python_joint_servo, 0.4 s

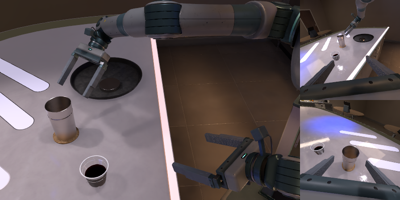R joints 104 21 110 89 125 90 -120, 617 -715 181, 80 7 -60, 9 -100 0, 128. L joints 89 20 -98 93 -47 25 -50, 608 -187 215, -3 -91 -42, -100 3 0, 128. Torso joints 801. Camera 1048 70 790, -57 -53 -62, -67 74 -3
right.servo_j([1.809, 0.363, 1.914, 1.546, 2.177, 1.570, -2.098])
right.gripper.move(0.128)
left.servo_j([1.554, 0.356, -1.707, 1.630, -0.819, 0.428, -0.873])
left.gripper.move(0.128)
torso.move(0.801)

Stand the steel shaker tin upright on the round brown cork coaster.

finish()
